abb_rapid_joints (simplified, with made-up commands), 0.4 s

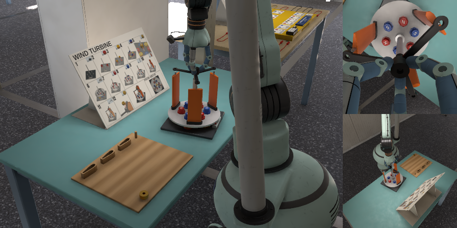R joints 43 2 118 8 53 31, 270 -252 225, -1 0 -100, 21 -98 0, 21, tips 0 -19 146, 17 9 147, -15 9 146. Torso joints 230. Base. Camera -242 794 713, 44 -75 -50, -86 -50 0
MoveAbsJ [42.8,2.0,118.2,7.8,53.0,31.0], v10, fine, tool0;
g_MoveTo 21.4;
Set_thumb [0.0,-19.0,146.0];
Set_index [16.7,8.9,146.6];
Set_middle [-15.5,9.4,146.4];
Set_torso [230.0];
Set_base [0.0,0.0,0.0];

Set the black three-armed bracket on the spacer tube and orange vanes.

MoveAbsJ [42.7,2.5,118.7,7.9,52.0,30.9], v20, fine, tool0;
g_MoveTo 6.5;
Set_thumb [0.0,-7.0,140.8];
Set_index [-0.1,-0.3,137.6];
Set_middle [0.7,0.7,137.4];
